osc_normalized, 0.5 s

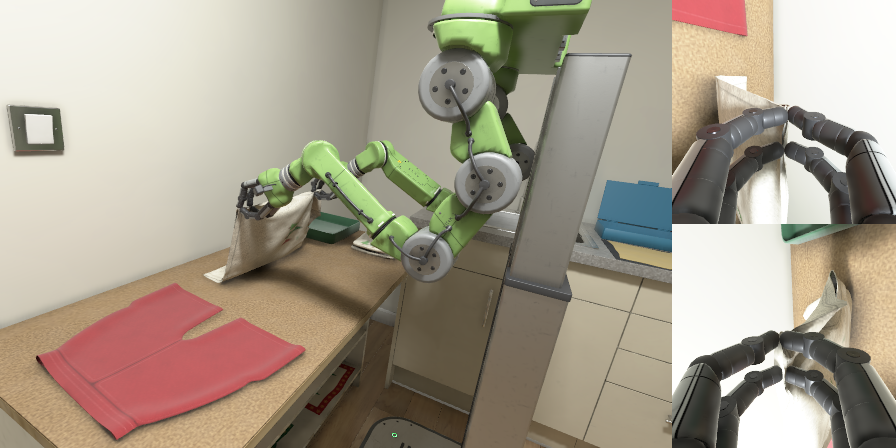R 543 -155 233, 80 -1 -60, -60 4 -80, 0, tips 18 -10 144, 18 4 142, -18 7 143, -18 -8 144. L 549 190 233, 80 0 -59, 59 0 80, 0, tips 19 9 144, 18 -5 142, -18 -7 143, -18 8 144. Base. Camera -44 867 466, 43 -86 -28, -88 -47 10

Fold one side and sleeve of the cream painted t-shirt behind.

[-0.341, 0.002, -0.328, 0.039, 0.141, -0.028, 1.00, 0.000, 0.000, 0.000, 0.000, 0.000, 0.000, 0.000, 0.000, 0.000, 0.000, 0.000, 0.000, -0.346, 0.002, -0.332, 0.001, 0.136, 0.001, 1.00, 0.000, 0.000, 0.000, 0.000, 0.000, 0.000, 0.000, 0.000, 0.000, 0.000, 0.000, 0.000, 0.000, 0.000, 0.000]
